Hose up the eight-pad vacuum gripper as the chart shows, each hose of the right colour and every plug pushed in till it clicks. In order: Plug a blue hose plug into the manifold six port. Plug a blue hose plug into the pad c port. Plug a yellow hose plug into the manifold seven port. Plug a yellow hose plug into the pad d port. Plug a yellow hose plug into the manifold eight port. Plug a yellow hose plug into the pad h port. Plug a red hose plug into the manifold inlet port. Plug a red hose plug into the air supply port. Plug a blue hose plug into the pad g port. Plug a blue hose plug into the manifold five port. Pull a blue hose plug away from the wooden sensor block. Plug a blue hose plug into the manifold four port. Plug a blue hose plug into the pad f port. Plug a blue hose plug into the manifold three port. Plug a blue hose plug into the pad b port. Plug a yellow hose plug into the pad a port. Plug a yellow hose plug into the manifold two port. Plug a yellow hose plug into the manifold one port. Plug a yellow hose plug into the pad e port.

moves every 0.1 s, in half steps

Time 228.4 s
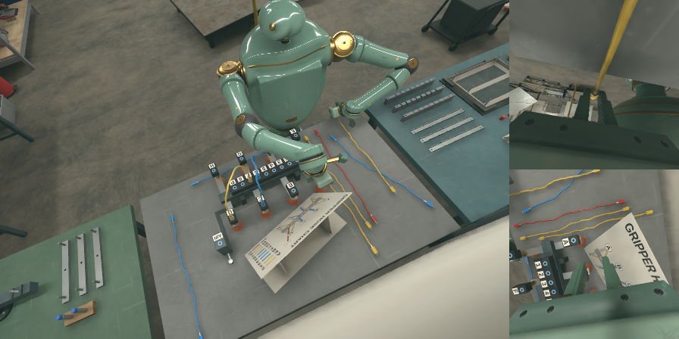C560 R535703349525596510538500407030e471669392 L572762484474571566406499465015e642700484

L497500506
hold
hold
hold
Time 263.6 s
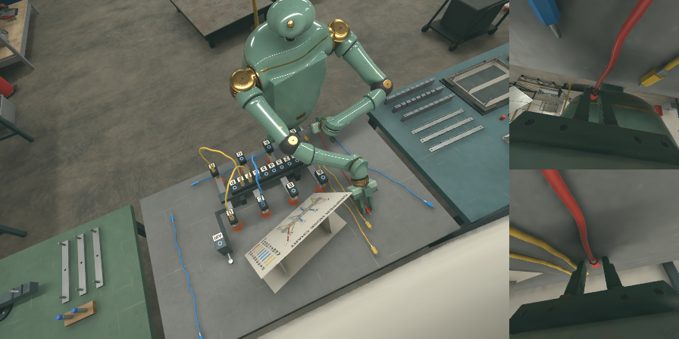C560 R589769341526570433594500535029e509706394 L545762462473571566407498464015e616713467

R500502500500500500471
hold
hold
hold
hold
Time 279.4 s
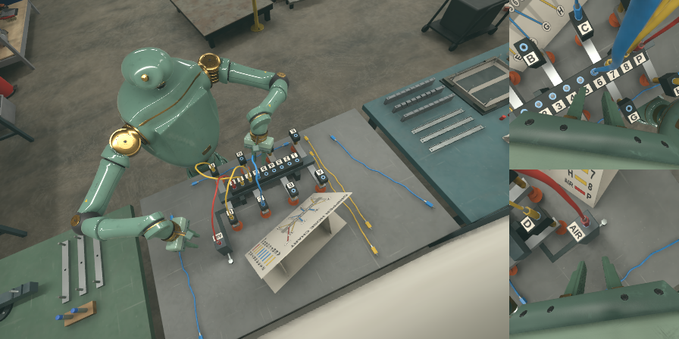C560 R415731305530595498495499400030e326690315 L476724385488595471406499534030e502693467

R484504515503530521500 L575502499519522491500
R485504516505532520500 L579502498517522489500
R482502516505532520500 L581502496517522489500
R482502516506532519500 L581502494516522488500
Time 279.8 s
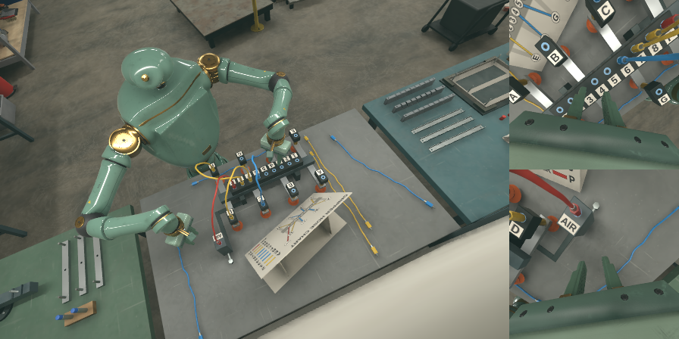C560 R411732309513599495470499405030e331689313 L495724385491599489415498552030e501688462

R488502511505524514500 L564502496513518491500
R494502505 L530500497506508495500
R497500503501504501500 L507498499
hold
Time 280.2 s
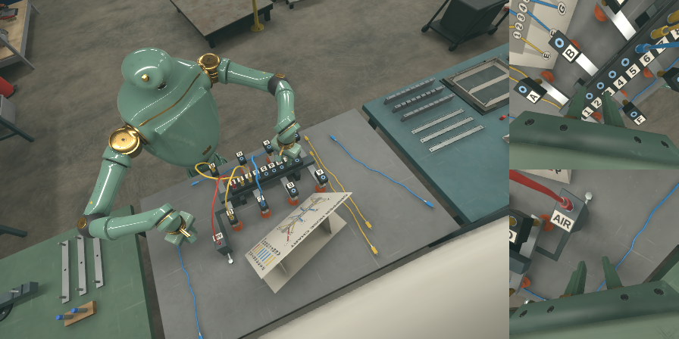C560 R409733310506600496459499409030e333689313 L503725384494600495419498559030e500686458

R500498500500500500500
hold
hold
R499500501
hold
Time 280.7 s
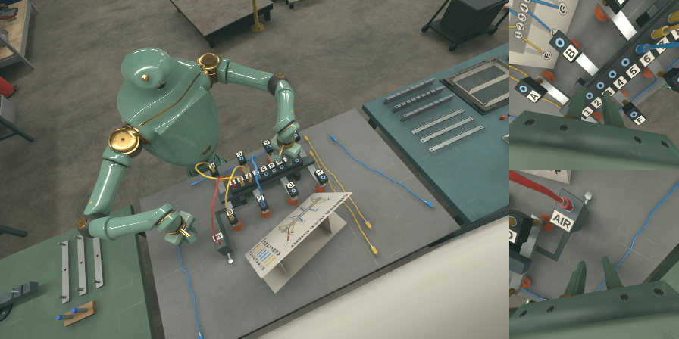C560 R409733310506600496459499409030e333689313 L503724384494600495419498558030e500686458

L499500499
hold
hold
hold
B501499495
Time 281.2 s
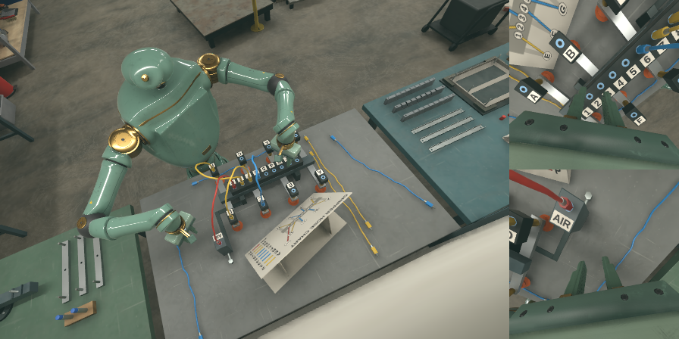C560 R409733310506600496459499409030e333689313 L503725383494600495419498558030e500686458

B503498481
B505498464
B506497454
B506496455
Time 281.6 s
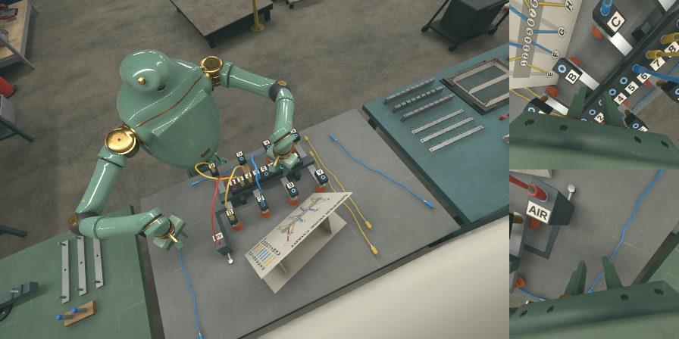C560 R398733305505600496451499413030e322689315 L498725370494600495425498566030e502686445

B505497467
L501498501 B502499485
hold
hold
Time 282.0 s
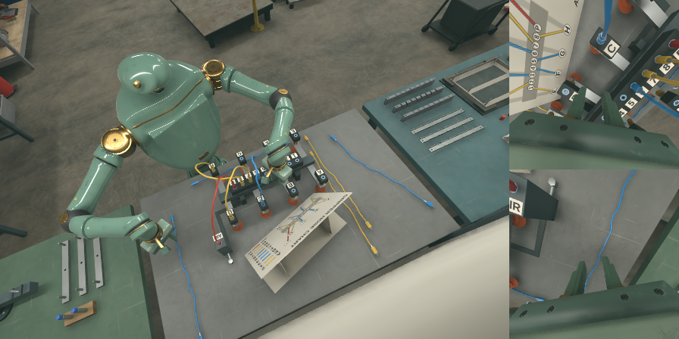C560 R390733303505600496445499416030e314689318 L494725361494600496429498570030e502686435

hold
hold
hold
hold
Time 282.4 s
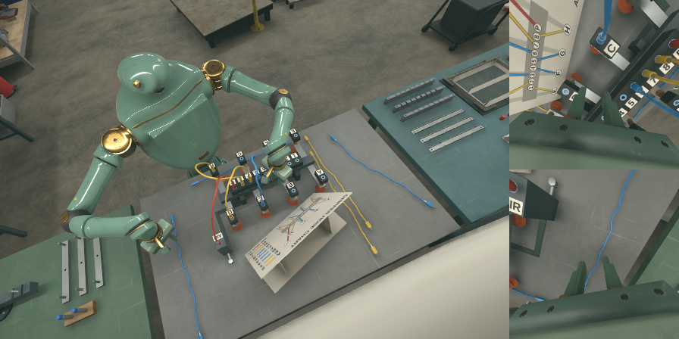C560 R389733303505600496446499416030e315689318 L494725361494600496429498570030e502686436

R489532529499506499500 L501496501501504499500
R478566556499510496500 L503494503503506497500
R473576565499512496500 L504492504502508496500
R475572564500514497500 L504492504502508496500
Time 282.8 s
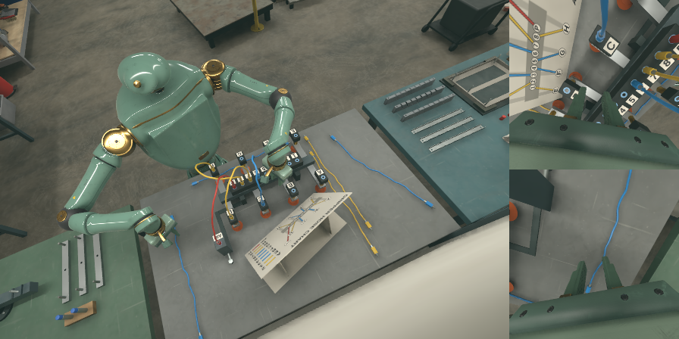C560 R386744312507600494440499420030e308690321 L494723362495600497431499573030e502685435

R473570565501518501500 L507494502504508496500
R469564561505520506500 L508494500504508496500
R470546547514522512500 L507492502504506496500
R475526531519522518500 L506490503503508497500
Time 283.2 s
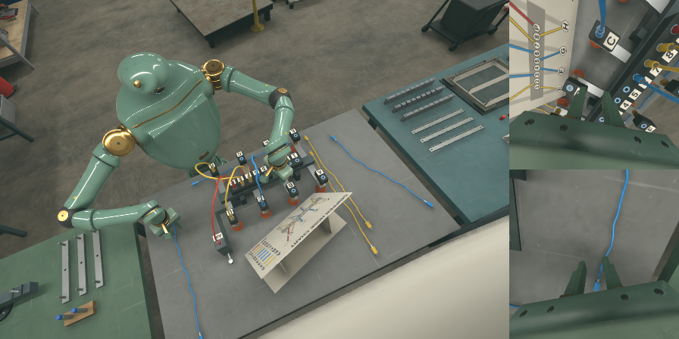C560 R380758325502600498429500430030e305693323 L496722362498600500436498576030e502684434

R481508518520520519500 L506492503502508496500
R484498509523520519500 L506492503502508496500
R486490502525518518500 L506492503503508494500
R490484498525516518500 L504492502504508496500
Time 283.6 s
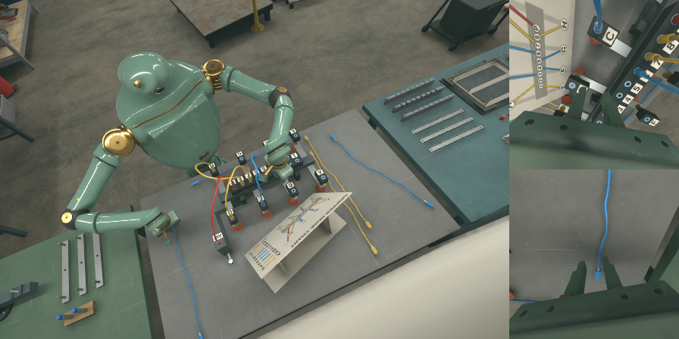C560 R376758327490599513420500440030e309694322 L497721363501600502440499580030e501682433

R492480497525516518500 L504492502503506497500
R492476494526516517500 L504492502502506496500
R493476493526516517500 L504490504503508494500
R495478494528516515500 L504490504504508496500
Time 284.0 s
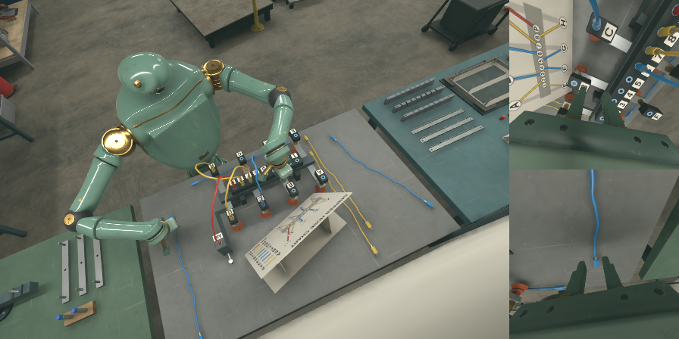C560 R374754326479591536413500451030e313693319 L498719363504600504445499583030e501680433

R495478494529518514500 L506492503503508497500
R495480494529518514500 L506492503502508496500
R493484495528516513500 L506492503502508496500
R492490500526514511500 L506492503502508496500
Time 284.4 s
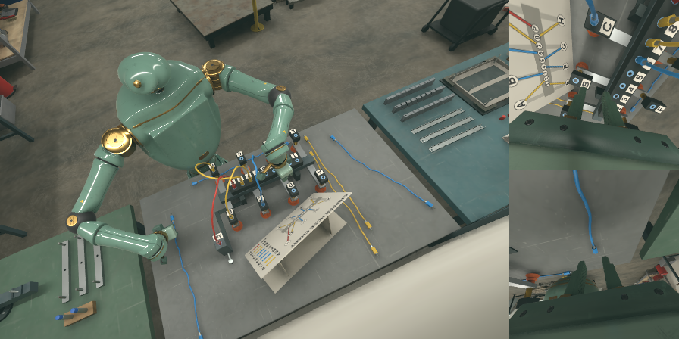C560 R373750325477580555408500462030e317692317 L499717363507600506449499586030e501679432

R491508508522512509500 L504492502502506496500
R491524514514508506500 L503494500502504496500
R494528514506504503500 L501496501501504499500
R497522511
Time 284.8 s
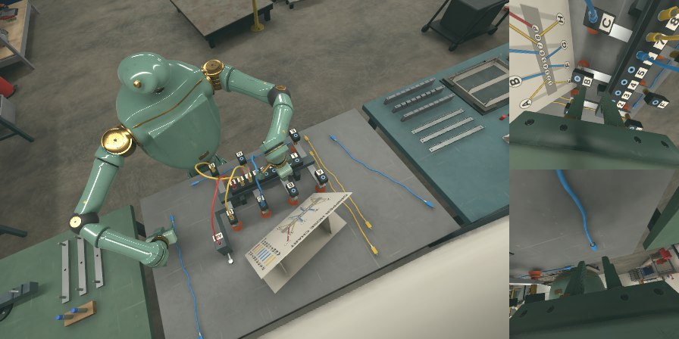C560 R371753327477570568405499469030e318695318 L500716363510599507454499589030e501678432

R498512507500500500500
hold
R499500501
hold
hold
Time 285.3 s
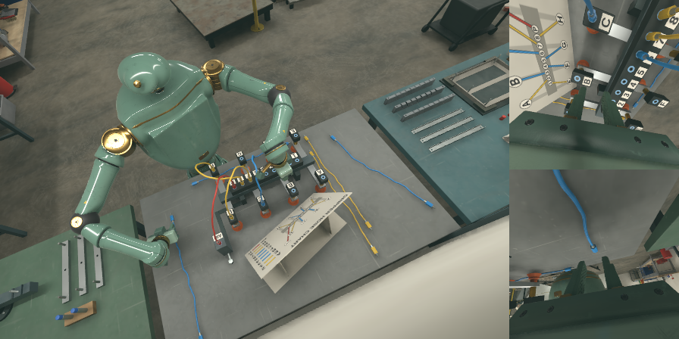C560 R370755328477570568405499469030e318695318 L500716363510599507454499589030e501678432

hold
R492520527500494500500
R484542550500488500500
R480552559500490500500
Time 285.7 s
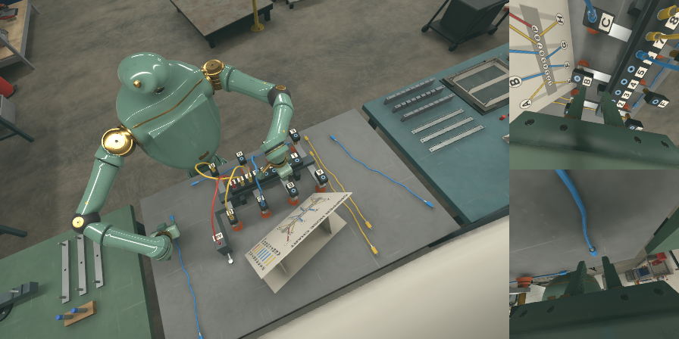C560 R368761335473570566407499464030e317697319 L500716363510599507454499589030e501678432

R482552552500494500500
R486542538
R492528524
R495516513
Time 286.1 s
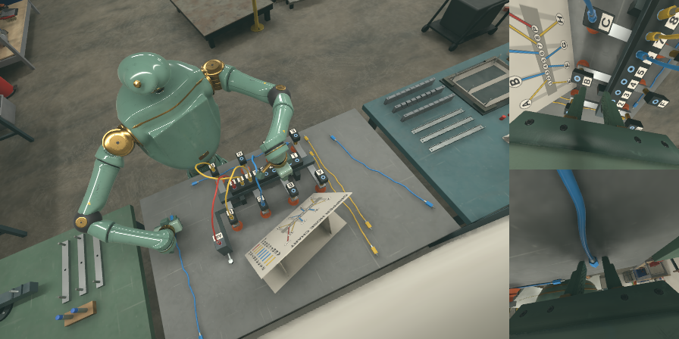C560 R366769342472570566407499462030e315701321 L500716363510599507454499589030e501678432

R497510508
hold
R498504504500500500471
hold
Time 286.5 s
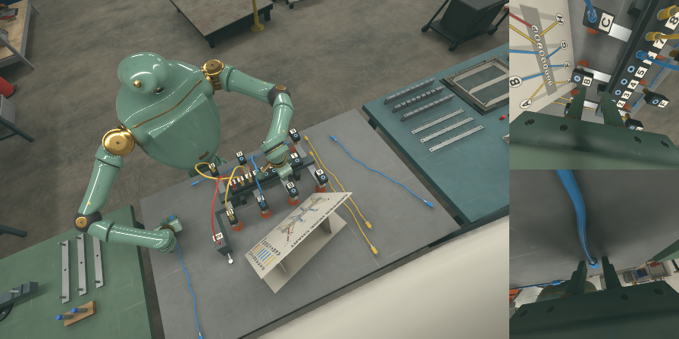C560 R366769342473570566407499462016e315702321 L500716363510599507454499589030e501678432

hold
hold
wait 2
R476482533500498500500 L508468503505506490500
R453464564 L515438505509514481500
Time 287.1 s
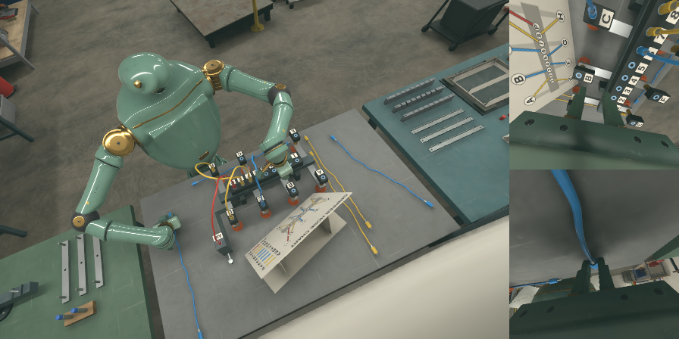C560 R364768345472570566408499462015e313700322 L501714364513599508455498589030e501676431

R444470584499496499500 L515422502511516476500e486424488
R444486592 L517422501511516476500e482422486
R444494592503496500500 L520424498510516475500e479422489
R441496589503496500500 L519426497508516476500
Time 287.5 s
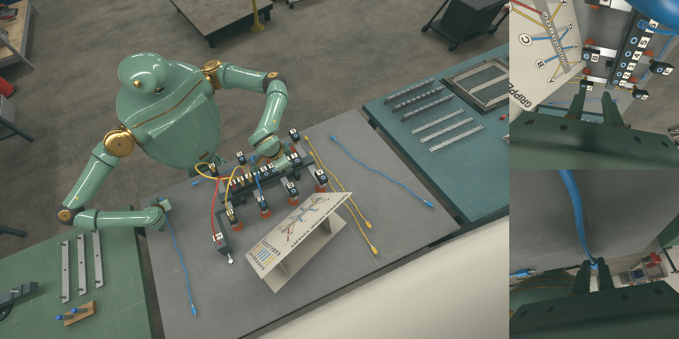C560 R350764366470570565409500459015e301694326 L505695363534593513468498595030e497660429

R435496592 L517424498508516476500e476434498
R437496588500496500500 L515428502505516476500e479438500
R447498573 L514440501504512480500e481450503
R465498554 L511456498503510486500e486468502
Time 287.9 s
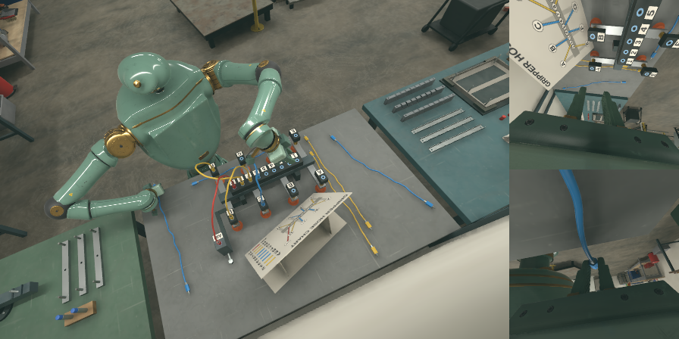C560 R339764382469570564410500457015e294688330 L508682363548587513477498597030e492647429

R483498526 L507476496e492484500
R494500508
hold
hold
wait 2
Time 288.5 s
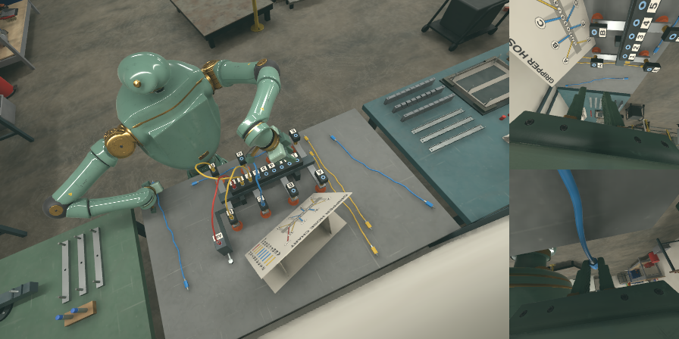C560 R336764385469570564410500457015e293687331 L509680363550585513479498598030e491645428

hold
R500502500
hold
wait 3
R503500500500498500500 B500500499
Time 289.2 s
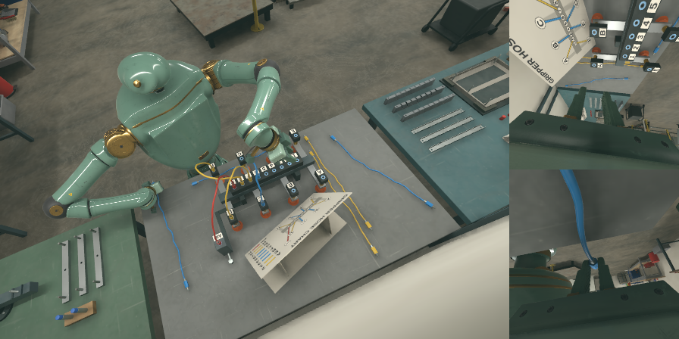C560 R336764385469570564410500457015e293688331 L509680363550585513479498598030e491645428

R504500499 B500499497
R506498497500498500500 B499499496
R506498497500498500500 B499499495
R510500499500498500500 B499498493
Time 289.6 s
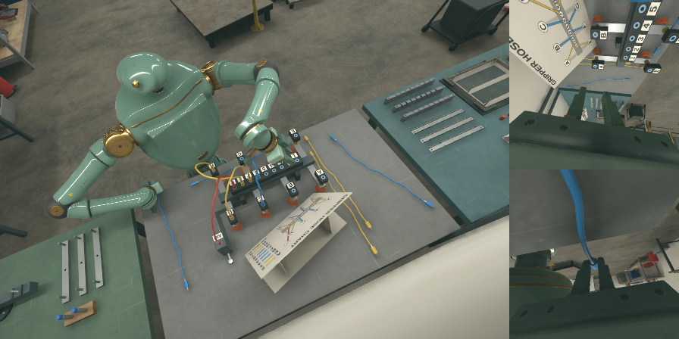C560 R337764385469570564410500456015e293689331 L507680361551585512480498598030e491645427

R511500498500498500500 B498497492
R512500495500496500500 B498497491
R513500496500496500500 B498497490
R516500496500496500500 B498497489
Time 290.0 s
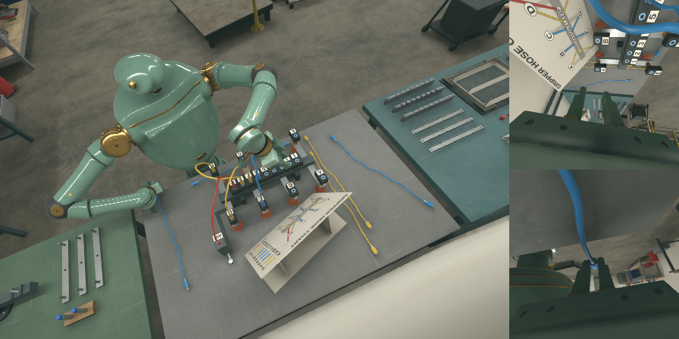C560 R336764385469570564410500457015e290692332 L503680357551585510483498599030e489645424

R517500495500496500500 B498497488
R520498495500494500500 B498496487
R522500494500494500500 B497496485
R522500494500494500500 B497496484
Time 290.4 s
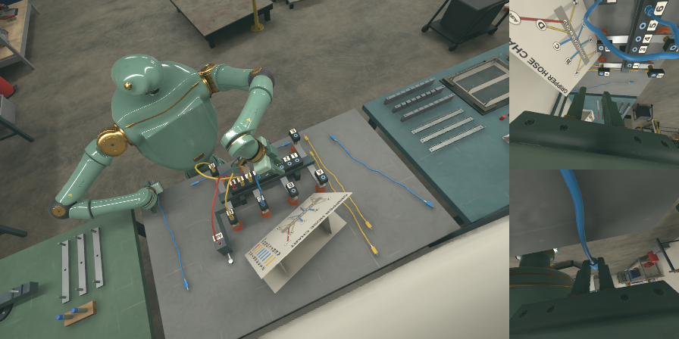C560 R337764385468570564410500456015e288697334 L499680352551585509487498599030e486645419

R523500495499494499500 B497495484
R524498494499494499500 B497495483
R526500493500492500500 B496495481
R529500493500492500500 B496494480
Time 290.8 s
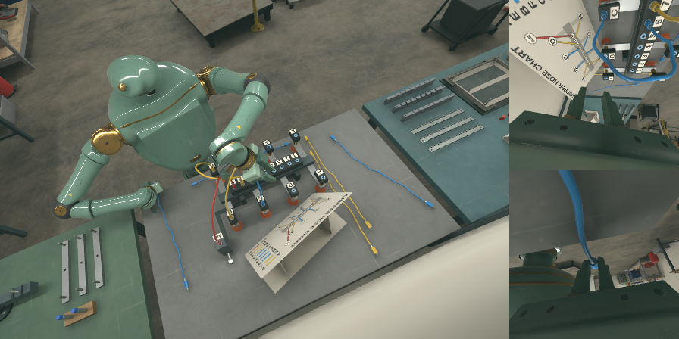C560 R336764386469570564410500457015e286702336 L490680345552585505493498600030e482645413

R529500493500492500500 B496494480
R529500493500492500500 B496494479
R530500491500492500500e536528489 B496494478
R530498491500492500500 B496494478
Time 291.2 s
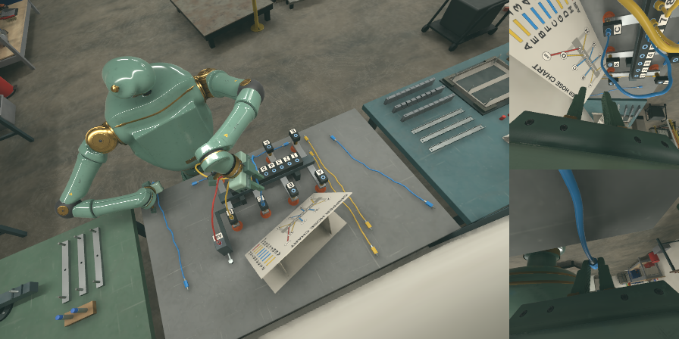C560 R336764386469570564410500457015e283708338 L481680337552585502499498600030e477645406

R532498490500492500500 B496494478
R534500490500490500500 B496493477
R534500490500490500500 B495493476
R533500492499492499500 B495493476
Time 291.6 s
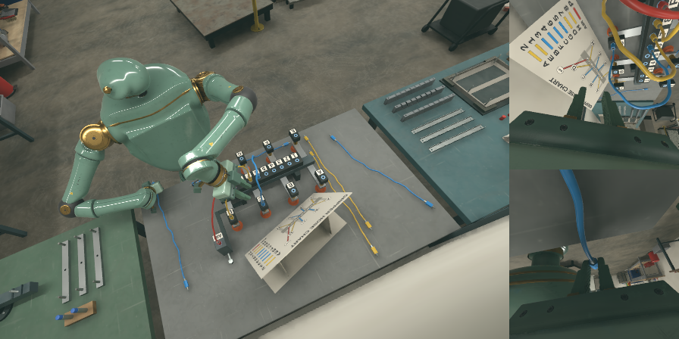C560 R336764386469570564410500457015e282712340 L469680330552585498506498600030e471645399

R533500492499492499500 L500498503499500499500 B495493476
R536500492500490500500 B495493475
R536500489500490500500 B495493475
R536498489500490500500 B496493475
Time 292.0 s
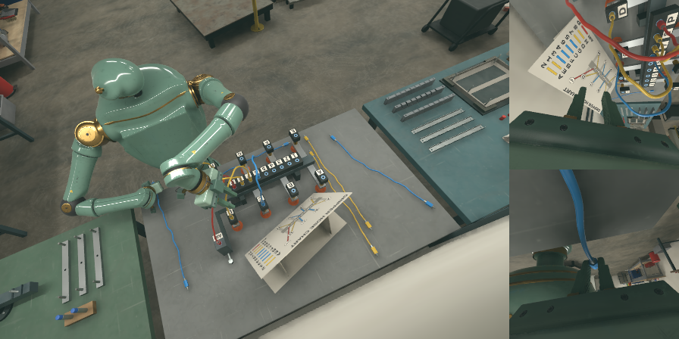C560 R336765386469570564410500457015e281714343 L457680323552585494514499599030e464645392

R534498490500490500500 B496493475
R534500490499492499500 B495493475
R534500490499492499500e544510489 B495493475
R536498492500490500500 B495493475
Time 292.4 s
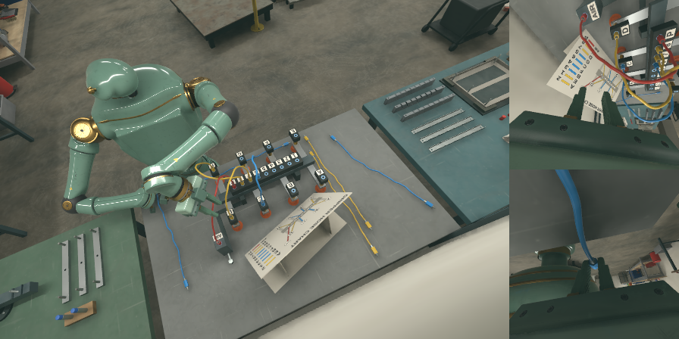C560 R336764386470570564409500458015e280716346 L444679317552585490521499598030e457645385

R534498490500490500500 B495493476
R533500492500492500500 B496493476
R534500490499492499500 B496493476
R532500490499490499500 B495493477
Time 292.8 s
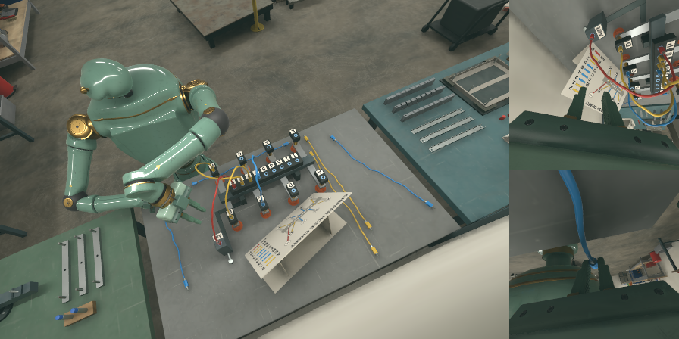C560 R335765386470570565409500458015e280716349 L432680311551585486528498596030e449645378

R532500490500492500500 B495494477
R531498493500492500500 B496494478
R531498493500492500500 B496494479
R529500490500492500500e540502493 B496494479
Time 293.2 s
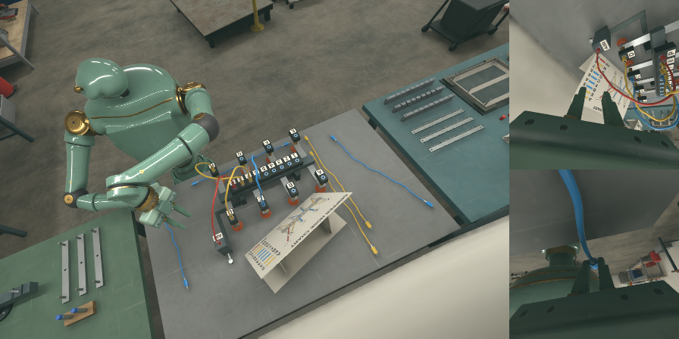C560 R335765386470570565409500458015e280715352 L420680308550585483534498594030e441645374

R527500491499492499500e536504494 B496494480
R527498494499492499500e536500492 B496494481
R526498493500494500500e536498492 B497495482
R524500491500494500500 B497495482
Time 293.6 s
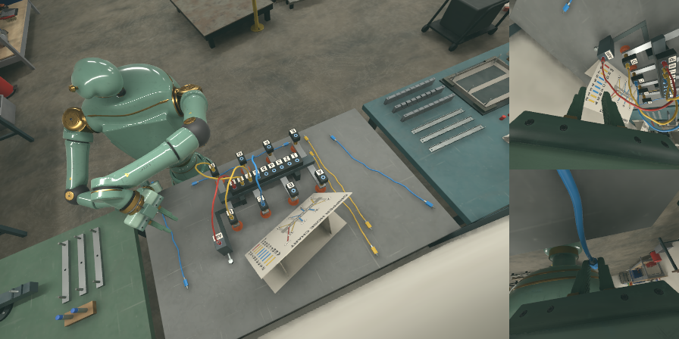C560 R335764386470570565409500458015e279716356 L409679305549585480540499592030e434645370

R523500493500494500500 B497495483
R522498494499494499500 B497496484
R520498495497494500500 B497496486
R520500495499496501500 B497496487
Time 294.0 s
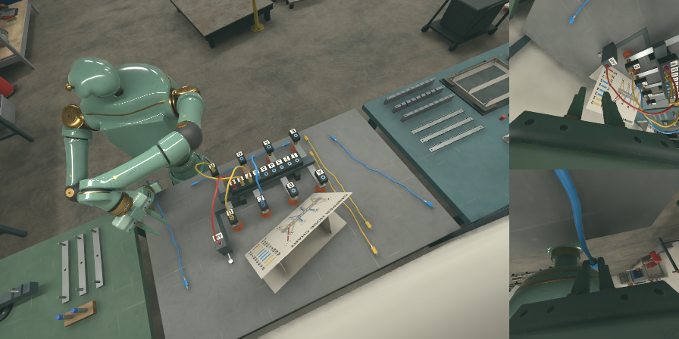C560 R335764386470570564409499458015e279715358 L401680304548585478544499590030e428645367

R517500495500496500500 B498496488
R514500495500496500500 B498497488
R513500496500496500500 B498497490
R514498498500496500500 B498498491
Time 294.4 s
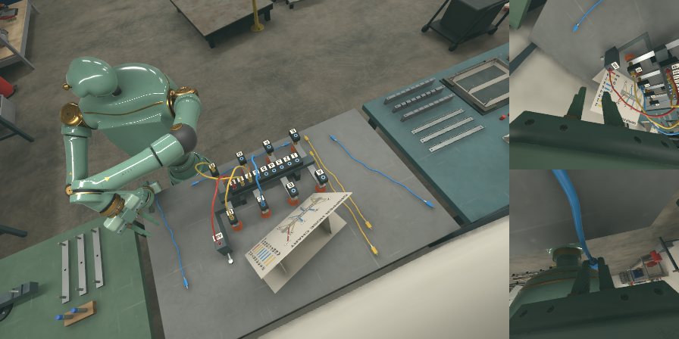C560 R335765386470570565409499459015e280714361 L395680303547585477547498588030e424645365

R511498498 B499498493
R509500498500498500500 B499498494
R506500497 B499498495
R504498499 B499499496
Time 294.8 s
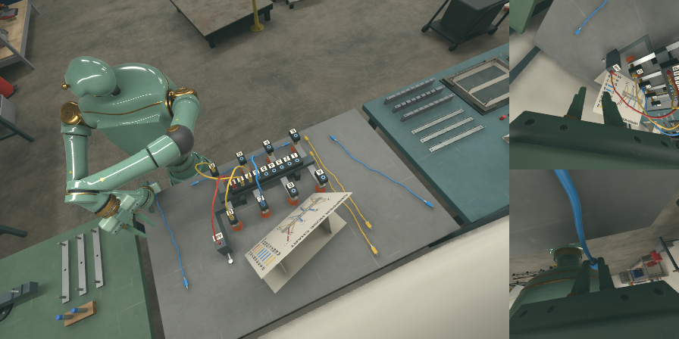C560 R335764386470570565409499459015e280713362 L391680302547585476549498587030e421645364

R504498502
R503500500500498500500 B500500499
R500500500
hold
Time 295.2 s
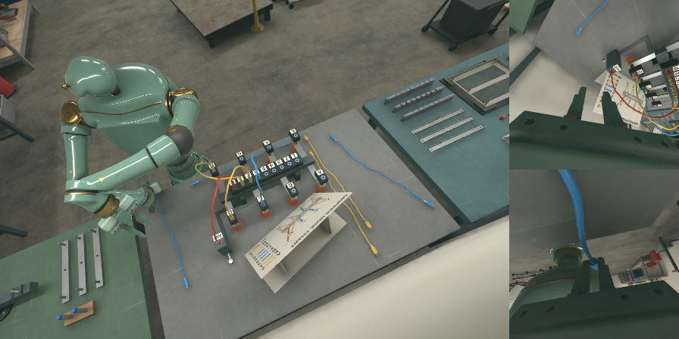C560 R335764386470570565409499459015e280713362 L391680302546585475549499587030e421645363

hold
hold
hold
hold
Le497480508
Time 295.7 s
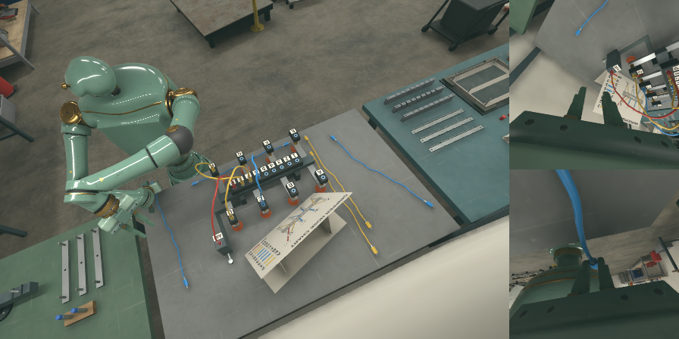C560 R335764386470570565409499459015e280713362 L391680302546585475549499587030e421645363

Le491464514
Le489460518
Le488460519
Le486464518
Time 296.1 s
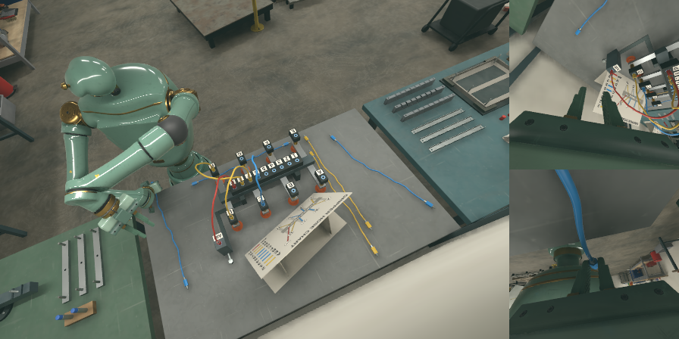C560 R335764386470570565409499459015e280713362 L391680302547585475549498587030e419637367

hold
hold
hold
L491532476500502500500
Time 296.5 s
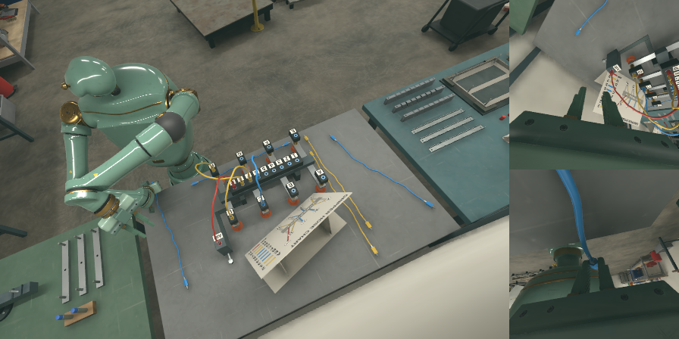C560 R335764386470570565409499459015e280713362 L391680302546585475549499587030e418635368

L481566452499506499500
L473586441500508497500
L471588442499508499500
L471588451497508500500
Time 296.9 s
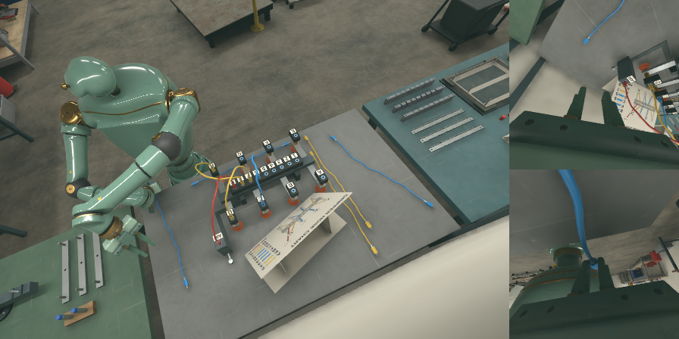C560 R335764386470570565409499459015e280713362 L385699289546585473553498585030e410648361

L472586458496510498500
L472588458497510497500
L472590458497512497500e448564488
L476592462494516497500
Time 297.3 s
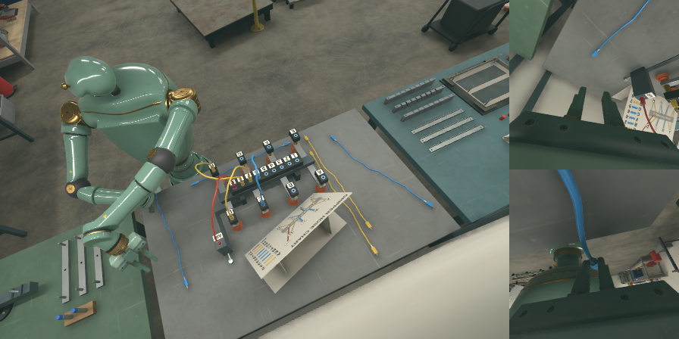C560 R335764386470570565409499459015e280713362 L380715281546584470558497581030e400663357

L484590468492522494500
L498584483490526493500
L509572498489530491500
L516558515489532491500
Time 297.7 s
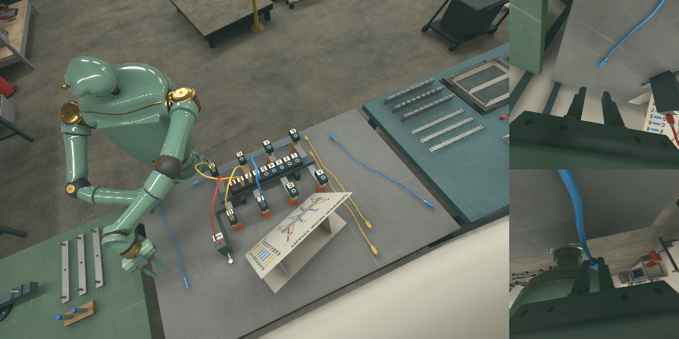C560 R335764386470570565409500459015e280713362 L379735278543578455574498567030e402672356

L521546526488534492500
L523546528489534494500e568494503
L521550526489530494500
L519552512493522495500
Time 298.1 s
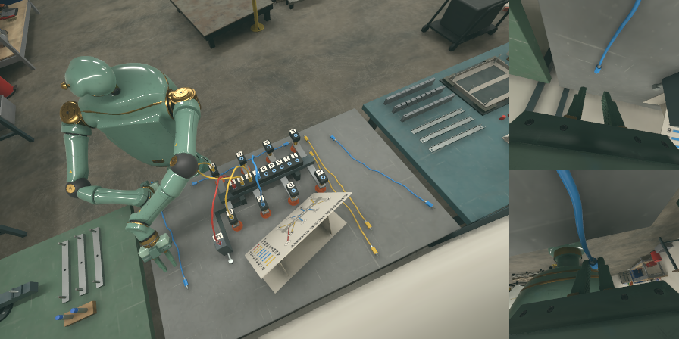C560 R335764386470570565409500459015e280713362 L384746284535571439588499548030e416672356

L517550498496514498500
L510538491
L506524492
L502512496
